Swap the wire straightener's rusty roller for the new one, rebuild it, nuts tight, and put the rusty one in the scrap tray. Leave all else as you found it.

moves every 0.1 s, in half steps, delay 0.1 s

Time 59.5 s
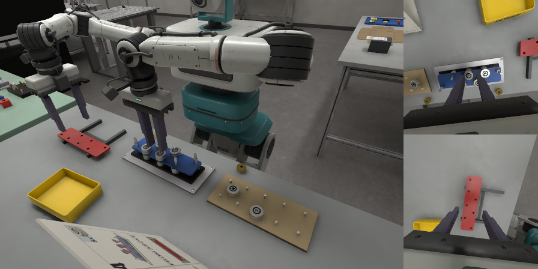C537 R391601406500600500555500583072e384540480 L462604376501600501416500555036e531535349

hold
hold
L489500507
L478500515e476494513
L466500524e466492520
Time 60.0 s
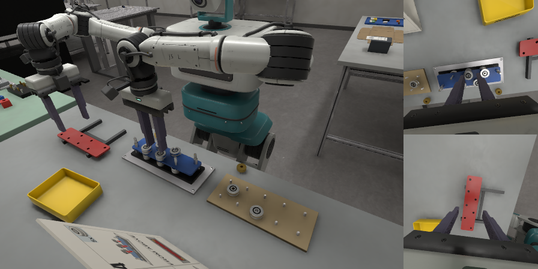C537 R391601406500600500555500583072e384540480 L460604377500600501417500555036e529535350

L458500528
L464500523
L475500517
L487500508
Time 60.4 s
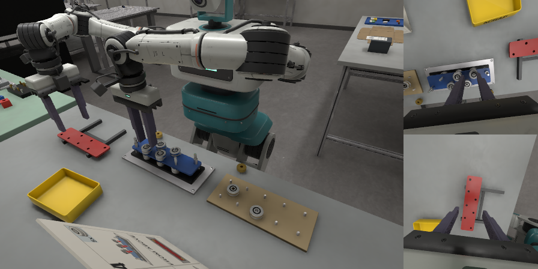C537 R391601406500600500555500583072e384540480 L453604382501600500417500555036e522535354

hold
L500500500
hold
hold
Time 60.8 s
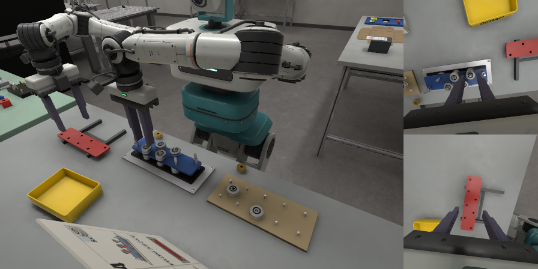C537 R391601406500600500555500583072e384540480 L452604383501600500417500555036e521535354

L500518500
L501536498
R500500500 L501540498
L500532500
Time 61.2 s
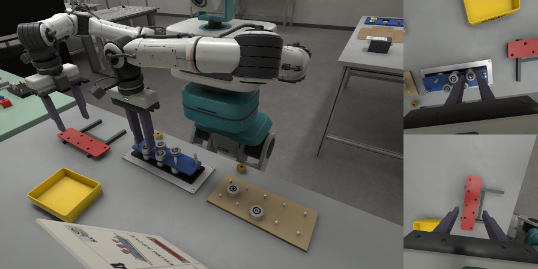C537 R391601406500600500555500583072e384540480 L452608383501600500417500555036e521537354

L500518500
L500506500
hold
L500500500500500500464
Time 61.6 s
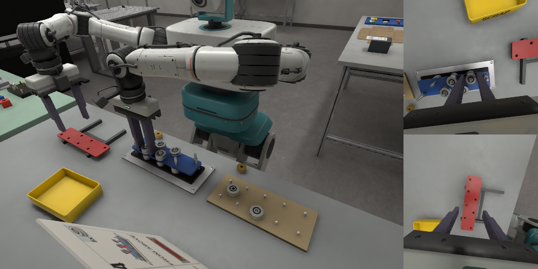C537 R391601406500600500555500583072e384540480 L452613383500600500416500555036e520539353

hold
hold
hold
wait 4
L500480500e502484505
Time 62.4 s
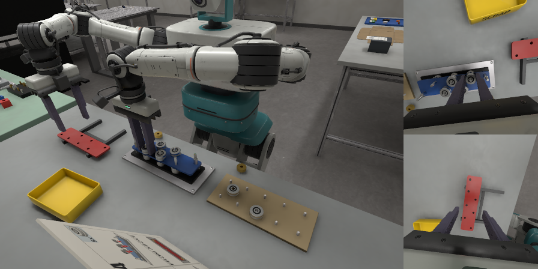C537 R391601406500600500555500583072e384540480 L452613383500600500416500555031e520539353

L503458499e509474505
L520448490e525474496
L544452477e546478484
L572470464e569484471
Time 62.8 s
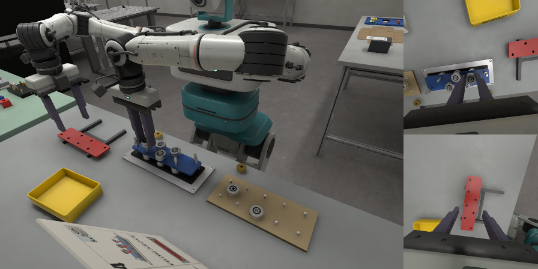C537 R391602406500600500555500583072e384540480 L454604381500600500417500555031e523535353

L585490458e585496464
L592500454e595502465
L595500453e597506472
L594500455e599510477
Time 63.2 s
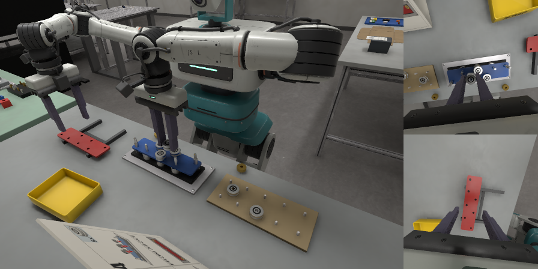C537 R391602406500600500555500583072e384540480 L476602371500600500417499555031e546534345

L592500454e599514484
L593500452e598516492
L593500452e600518499
L592500454e600520505
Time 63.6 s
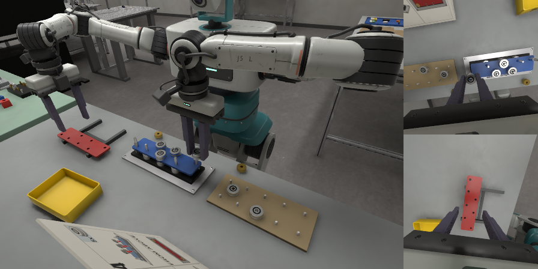C537 R391601406500600500555500583072e384540480 L496602361500600501416499555031e569538343

L592500454e600526512
L592500454e597528519
L592500454e593528526
L592502454e589532531
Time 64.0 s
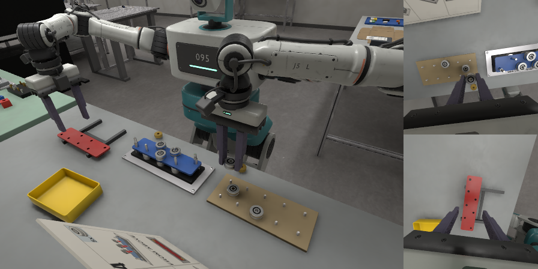C537 R391601406500600500555500583072e384540480 L516602351500600501416499555031e591544347

L588510455e581532535
L569538465e560534529
L546562478
L523564489
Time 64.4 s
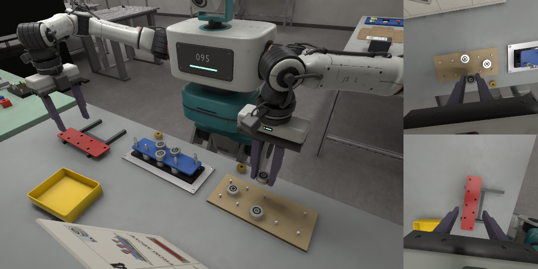C537 R391601406500600500555500583072e384540480 L531610343500600501416500555031e605552353

L506548496
L498532499
L498522499
L500520500
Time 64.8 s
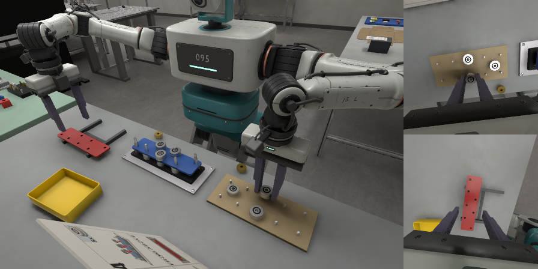C537 R391601406500600500555500583072e384540480 L532617343501600501417500555031e606554353

L502518501
L500512500
hold
hold
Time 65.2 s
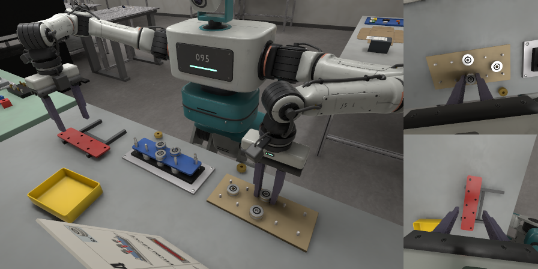C537 R391601406500600500555500583072e384540480 L532621343501600501417500555031e606555354

hold
L500498500500500500514
L500500500500500500505
L500500500
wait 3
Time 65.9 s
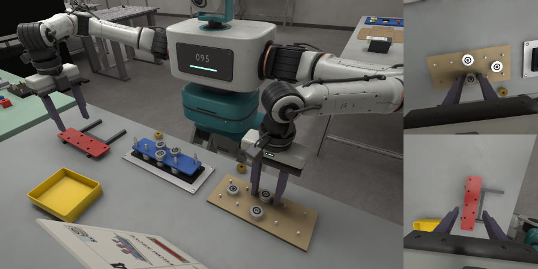C537 R391601406500600500555500583072e384540480 L532621343501600501417500555045e606555354

hold
hold
L500488500
L500468500
L492444504
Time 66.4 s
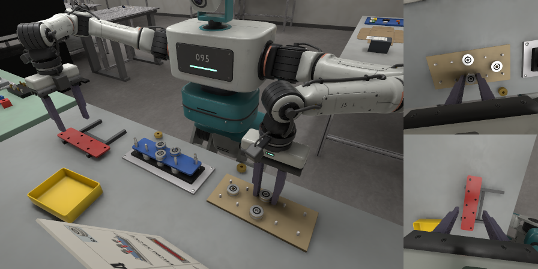C537 R391601406500600500555500583072e384540480 L532620343501600501416500555036e606555354

L482422509
L459426520e460460480
L429452532e435454469
L411480541e415458464
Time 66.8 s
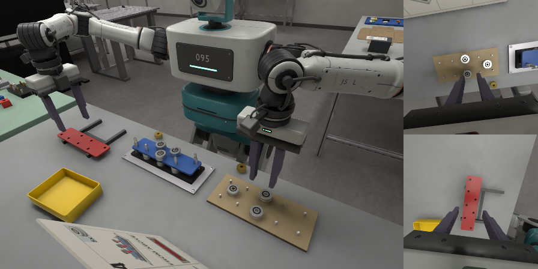C537 R391601406500600500555500583072e384540480 L528605345500600500416500555036e601549351

L406494545e408464468
L405500547e404470473
L403500547e399472479
L404500545e398476488
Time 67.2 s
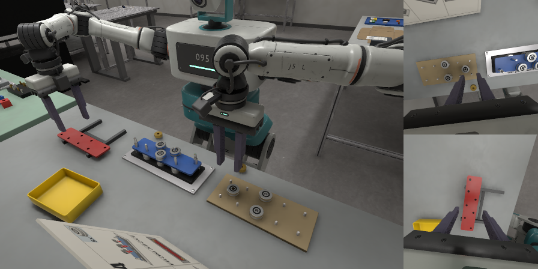C537 R391601406500600500555500583072e384540480 L508602354501600500416501555036e581541344

L404500545e398480494
L404500545e397482502
L404500545e397486509
L404502545e399490516
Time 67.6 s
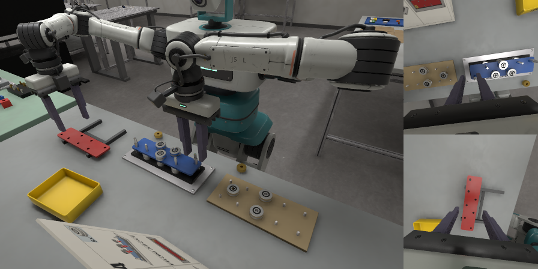C537 R391601406500600500555500583072e384540480 L484602366502600501416501555036e552535343

L406500543e403492523
L422504536e420498523
L447512524
L473514512
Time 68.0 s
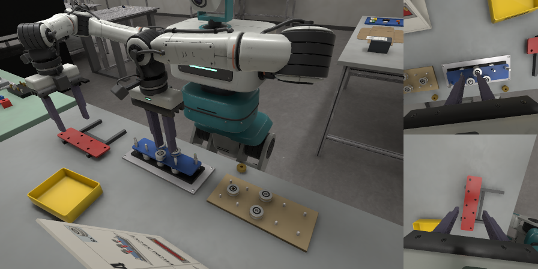C537 R391602406500600500555500583072e384540480 L467603374502600501416501555036e537534347

L490508503
hold
hold
hold
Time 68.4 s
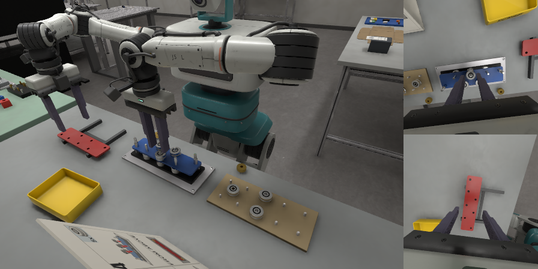C537 R391601406500600500555500583072e384540480 L463604375501600500416500555036e533535348

hold
L500518500
L500536500
L500540500
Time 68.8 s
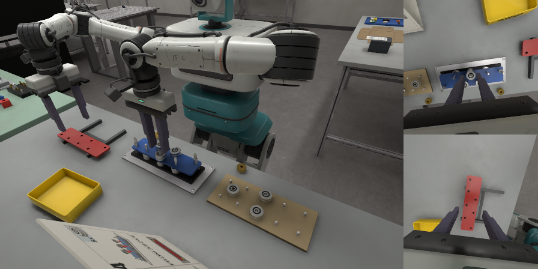C537 R391601406500600500555500583072e384540480 L463606375500600500416500555036e533536348

L500530500
L500518500
hold
hold
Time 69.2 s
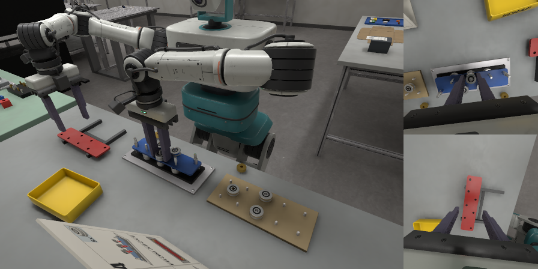C537 R391601406500600500555500583072e384540480 L463613375501600501417500555036e533539347

L500498500500500500464
hold
L500500500
hold
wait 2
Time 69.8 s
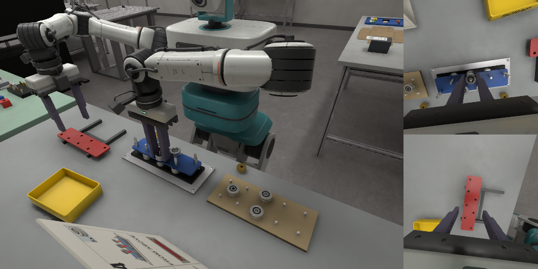C537 R391601406500600500555500583072e384540480 L463612375500600501417500555031e533539347

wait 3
L500480500e502484505
L503460499
L517450487
L537452473
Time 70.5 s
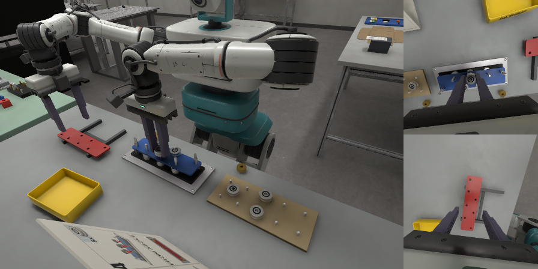C537 R391601406500600500555500583072e384540480 L463607375500600501417499555031e533537347

L563470454
L576488446e586500479
L582498442e593506482
L584500442e591510487
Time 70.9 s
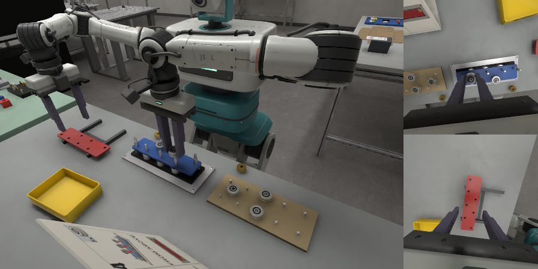C537 R391601406500600500555500583072e384540480 L478602365500600501416499555031e547535344

L582500442e590516491
L582500442e588518497
L583500440e588518503
L583500440e586520509
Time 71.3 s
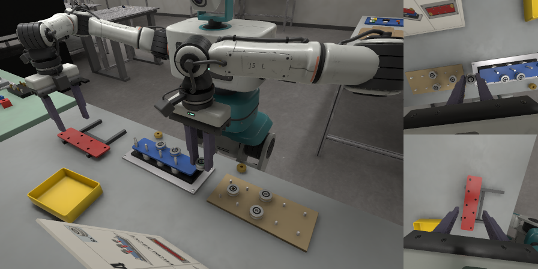C537 R391601406500600500555500583072e384540480 L496602352500600501417500555031e568539342

L582500442e580522513
L582500442e574520518
L582498442
L582498442
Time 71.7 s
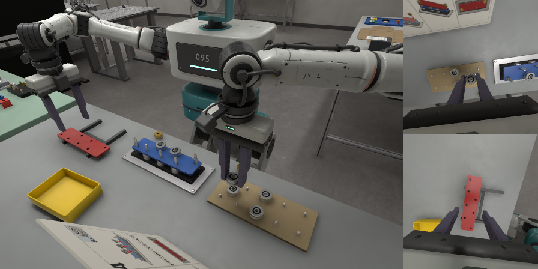C537 R391601406500600500555500583072e384540480 L514602339500600501417500555031e586543345

L582504442
L577512442
L559538457
L539562473
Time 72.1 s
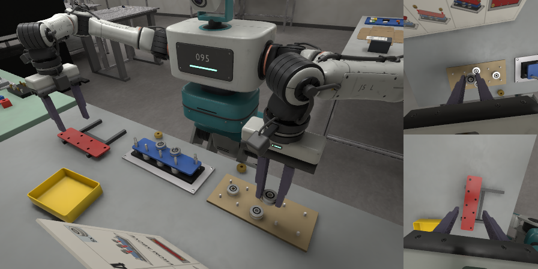C537 R391601406500600500555500583072e384540480 L531604327500600501416499555031e600549350

L517562487e518516509
L506548496
L500532500
L499524502
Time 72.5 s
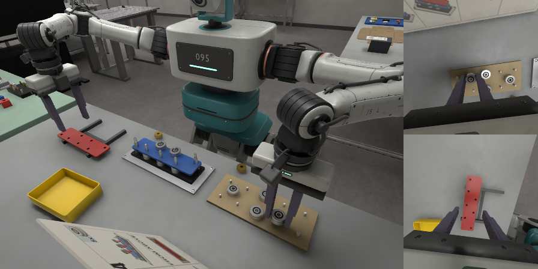C537 R391601406500600500555500583072e384540480 L535617325501600501417500555031e604554352

L500518500
L500516500
L500510500
L500504500
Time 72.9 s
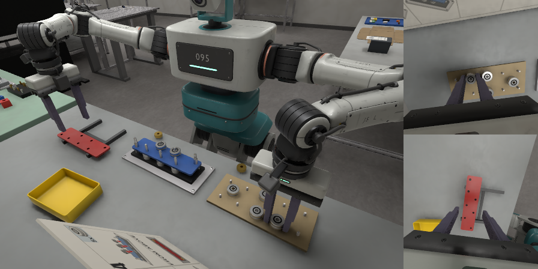C537 R391601406500600500555500583072e384540480 L535620325501600501417500555031e604555352

hold
hold
L500500500500500500515
L500500500500500500505
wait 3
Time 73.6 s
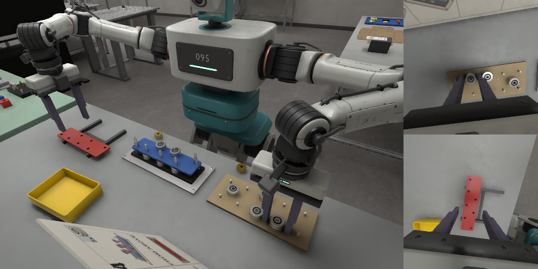C537 R391601406500600500555500583072e384540480 L535620325501600501416500555046e604555352

hold
L500496500
L500480500
L497458501
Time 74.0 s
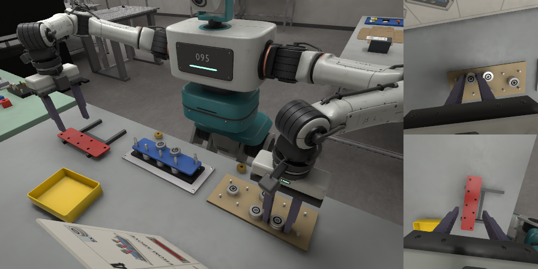C537 R391601406500600500555500583072e384540480 L535620325501600501416500555036e604555352

L489434507
L480420516
L458436536500500500500e470466488
L437464554e458468481
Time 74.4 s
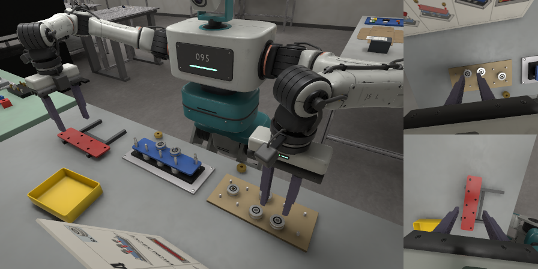C537 R391601406500600500555500583072e384540480 L529604329500600500417500555036e600550350

L425486563e447472477
L422498566e438474476
L421500568e433472479
L421500568
